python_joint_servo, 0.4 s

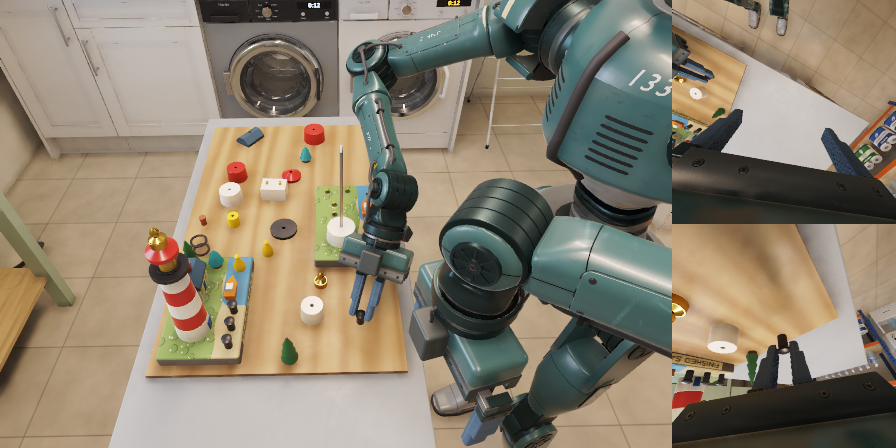R joints 62 32 -94 111 38 -52 42, 428 5 925, 38 45 -81, -76 64 0, 17. L joints 124 53 -118 111 -71 84 -128, 420 240 1149, 0 0 -100, 0 100 0, 110. Torso joints 504. Base. Camera 582 422 1595, -18 -67 -72, -96 27 -1
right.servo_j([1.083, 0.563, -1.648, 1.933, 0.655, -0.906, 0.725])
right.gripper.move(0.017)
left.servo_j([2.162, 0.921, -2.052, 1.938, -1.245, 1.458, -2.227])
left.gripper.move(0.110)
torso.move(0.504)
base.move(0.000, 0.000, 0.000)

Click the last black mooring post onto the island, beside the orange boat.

right.servo_j([1.098, 0.580, -1.645, 1.958, 0.679, -0.911, 0.709])
right.gripper.move(0.000)
